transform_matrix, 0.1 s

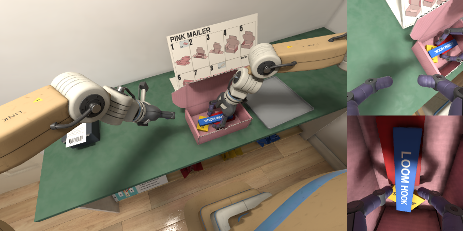R 441 14 34, 13 30 -95, -99 5 -12, 41, tips 0 -29 146, 0 29 147. L 442 222 153, 31 -42 -85, -45 -85 26, 36, tips 0 27 130, 0 -26 130. Base. Camera 128 240 610, 55 -11 -83, -30 -95 -7
right matrix: -0.015 -0.991 0.130 0.441 -0.954 0.053 0.295 0.014 -0.300 -0.119 -0.946 0.034; gripper: 0.041; thumb: 0.000 -0.029 0.146; index: 0.000 0.029 0.147
left matrix: 0.839 -0.450 0.306 0.442 -0.305 -0.854 -0.421 0.222 0.451 0.260 -0.854 0.153; gripper: 0.036; thumb: 0.000 0.027 0.130; index: 0.000 -0.026 0.130
base: 0.000 0.000 0.000

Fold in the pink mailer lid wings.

right matrix: -0.015 -0.991 0.130 0.439 -0.954 0.053 0.296 0.014 -0.300 -0.119 -0.946 0.046; index: 0.000 0.028 0.146
left matrix: 0.838 -0.450 0.307 0.442 -0.305 -0.854 -0.421 0.221 0.452 0.259 -0.854 0.153
